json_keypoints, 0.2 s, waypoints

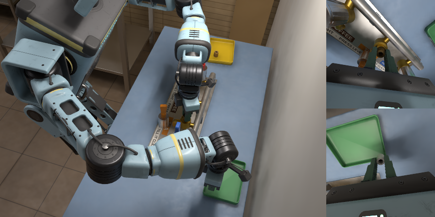R 605 -318 75, 0 0 -100, -6 -100 0, 19. L 468 -91 101, -1 0 -100, 46 -89 0, 20. Base. Camera 573 -822 1033, -16 61 -77, 97 26 0
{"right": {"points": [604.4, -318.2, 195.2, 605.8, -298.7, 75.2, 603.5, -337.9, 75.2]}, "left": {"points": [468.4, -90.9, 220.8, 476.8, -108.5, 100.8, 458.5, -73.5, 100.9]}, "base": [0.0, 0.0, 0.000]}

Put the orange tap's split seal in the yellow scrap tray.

{"right": {"points": [604.3, -318.2, 195.2, 605.5, -303.6, 75.2, 603.8, -333.0, 75.2]}, "left": {"points": [468.2, -91.0, 227.8, 475.1, -105.3, 107.8, 460.2, -76.7, 107.9]}}
